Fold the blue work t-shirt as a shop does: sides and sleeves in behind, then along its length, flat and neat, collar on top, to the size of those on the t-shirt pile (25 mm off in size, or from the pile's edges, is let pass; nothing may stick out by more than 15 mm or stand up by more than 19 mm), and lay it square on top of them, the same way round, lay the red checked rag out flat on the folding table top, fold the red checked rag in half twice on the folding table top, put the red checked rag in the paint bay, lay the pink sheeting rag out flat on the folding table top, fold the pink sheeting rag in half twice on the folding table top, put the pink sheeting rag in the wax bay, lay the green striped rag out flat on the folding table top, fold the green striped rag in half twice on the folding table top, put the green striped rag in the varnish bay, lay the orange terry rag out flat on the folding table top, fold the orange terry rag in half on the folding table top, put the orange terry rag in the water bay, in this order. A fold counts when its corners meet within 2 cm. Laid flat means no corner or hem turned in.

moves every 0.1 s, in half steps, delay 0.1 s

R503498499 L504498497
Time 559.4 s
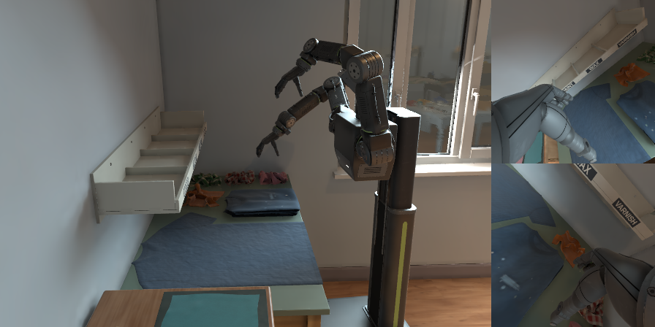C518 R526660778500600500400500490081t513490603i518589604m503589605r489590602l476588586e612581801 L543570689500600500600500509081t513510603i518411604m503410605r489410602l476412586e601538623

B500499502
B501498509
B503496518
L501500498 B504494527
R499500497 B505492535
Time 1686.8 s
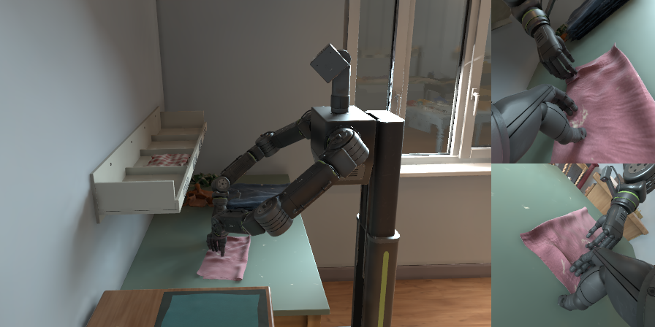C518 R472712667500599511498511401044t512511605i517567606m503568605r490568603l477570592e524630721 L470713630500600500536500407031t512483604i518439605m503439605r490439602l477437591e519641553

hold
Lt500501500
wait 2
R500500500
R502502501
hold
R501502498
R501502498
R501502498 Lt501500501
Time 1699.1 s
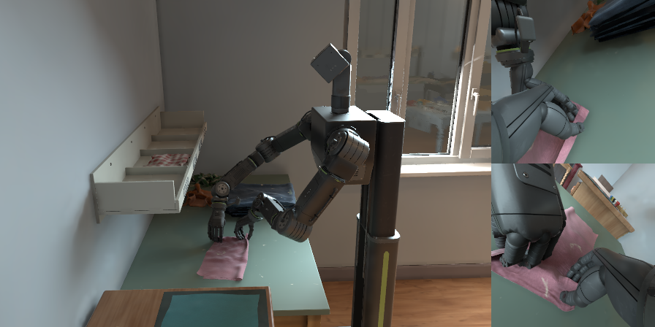C518 R469713656500600501488501401022t512519604i518553605m504553605r490551602l476557592e524635716 L495713659499600500589501454008t513473605i517453605m504452605r490450602l477450592e537660575

Rt500505500i500495500r500494500l501494500 Lt500493499i500505500m500505500r500505500l500505500
R503504499t500506500i500494500m500496501l501494500 Lt500492499i500506499m500506500r500505500l500505500
Rt500507500i500494500m500495500r500495500l500494500 L502506496t499496499i500507498m500506499r500505500l500505500
Rt500507500i500494500m500495500r500494500l500494500 Lt499495498i500503499m500502499r500506500l501505500
Rt500508500i500493499m500494500r500494500l500494500 Lt500486495i500506498m500503498r500505500
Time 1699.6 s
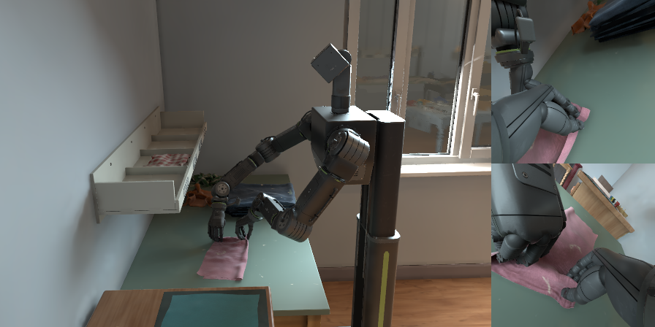C518 R469713656500600501488501401009t512524605i518546606m504546605r490543602l477547592e524635716 L495713659499600500589501454001t514471605i518458605m503458606r489458602l476459592e537660575

Rt500507499i500493498m500495500r500495500l500494500 Lt501477491i499510496m501505497
Rt500504499i500493498m500495500l500495499 Lt502472488i499513494m501507496
Rt500507499i499497499m500498500 L501504498
Rt501516496i499493498m500498499 L501504498
Rt503526491i498489495m500496497
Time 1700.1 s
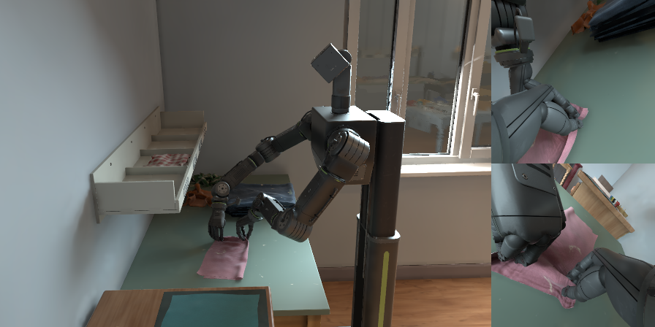C518 R469713656500600501487501401005t512525606i518542606m504541606r489539603l477540591e524635716 L495713659499600500589500454000t513468605i514457606m504458605r489461602l477461592e537660575

Rt504532487i498485493m500494496
hold
Rt505528488
R503502499 L501502498
R503502499498500499500 L501502498499500497500
R503500499 L501500498
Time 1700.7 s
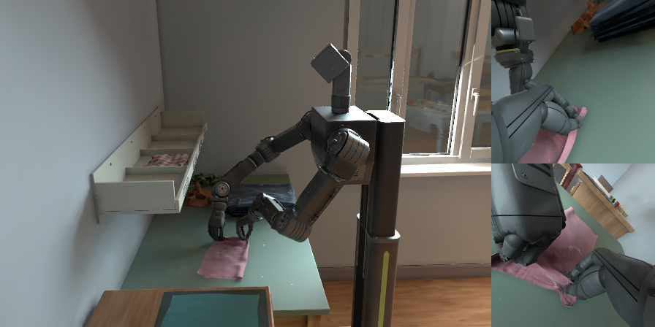C518 R469713656500600501487501401000t511529605i518541605m502541605r489539603l477540591e524635717 L495713659500600500589500454000t513468605i514456606m504458605r489462602l477461592e537660575

hold
R503498499 L501498498
R501496498 L502494496
R502490496 L502490496
R503484495 L502482496m500506497
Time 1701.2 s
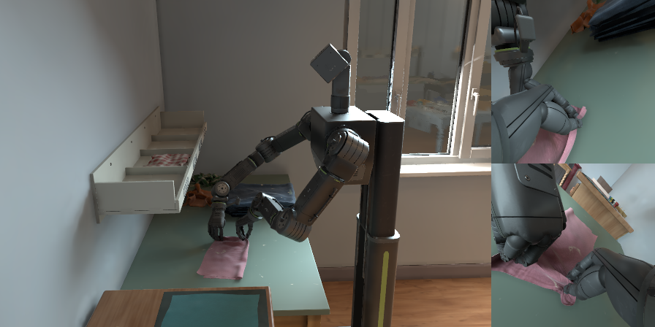C518 R469712656500600500487500401000t511529605i518541605m502541605r489539603l477540591e524635717 L495712659501600499589499454000t513467605i514456606m504458605r489462602l477461592e537660575

R503476493 L503476495
R503472493 L503472495
R503472495 L501472494
R502476496 L501476494
R502484496 L502484496
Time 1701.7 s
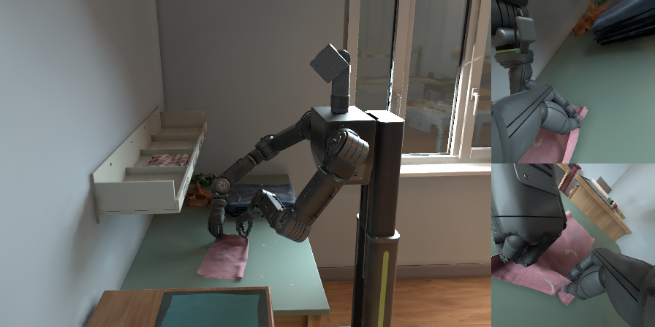C518 R469708655500600500487500401000t511530605i519541605m502542605r489539603l477540591e524633719 L495707658501600499589499454000t513467605i514456606m504458605r489462602l477461592e536659574

hold
hold
R503498499
hold
hold
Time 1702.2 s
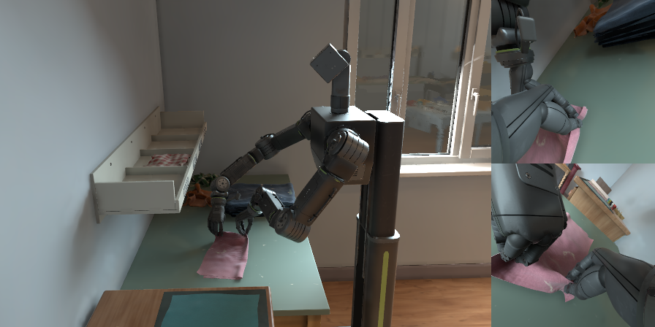C518 R469707655500600500487500401000t511530605i519541605m502542605r489539603l477540591e524632719 L495706658501600499589499454000t513467605i514456606m504458605r489462602l477461592e536659574

hold
hold
hold
hold
hold
